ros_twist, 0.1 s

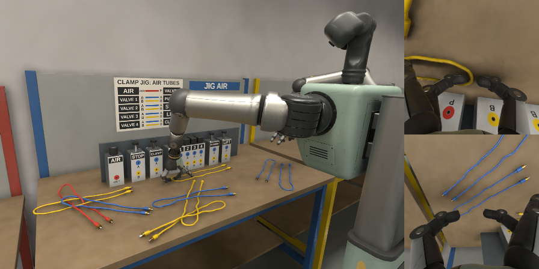R 470 -293 187, 9 -1 -100, -1 100 -1, 40, tips 0 -30 129, 23 103 129, 0 28 130, -23 102 129. L 676 313 2, 27 -8 -96, -1 100 -9, 16, tips 0 18 128, 23 -103 129, 0 -16 131, -23 -103 129. Base. Camera -314 812 527, 80 -54 -25, -55 -83 4

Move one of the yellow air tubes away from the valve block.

right_twist: {linear: {x: 0.000, y: 0.000, z: 0.000}, angular: {x: 0.00, y: 0.00, z: 0.00}}
right_gripper: {position: 0.039}
right_thumb: {thumb_x: 0.000, thumb_y: 0.000, thumb_z: 0.000}
right_index: {index_x: 0.000, index_y: 0.000, index_z: 0.000}
right_middle: {middle_x: 0.000, middle_y: 0.000, middle_z: 0.000}
right_ring: {ring_x: 0.000, ring_y: 0.000, ring_z: 0.000}
left_twist: {linear: {x: 0.000, y: 0.000, z: 0.000}, angular: {x: 0.00, y: 0.00, z: 0.00}}
left_gripper: {position: 0.009}
left_thumb: {thumb_x: 0.000, thumb_y: 0.000, thumb_z: 0.000}
left_index: {index_x: 0.000, index_y: 0.000, index_z: 0.000}
left_middle: {middle_x: 0.000, middle_y: 0.000, middle_z: 0.000}
left_ring: {ring_x: 0.000, ring_y: 0.000, ring_z: 0.000}
cmd_vel: {linear: {x: 0.000, y: 0.000}, angular: {z: 0.00}}
